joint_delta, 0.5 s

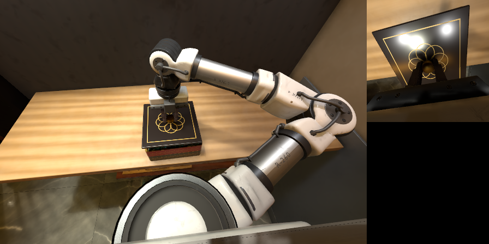R joints 67 95 -73 133 -72 98 67, 568 5 129, -3 3 -100, 2 -100 -3, 27. Torso joints 606. Base. Head -6 54. Camera 243 -8 548, 58 -6 -81, -10 -99 0

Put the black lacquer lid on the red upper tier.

R500494485501485493498473 B500500500
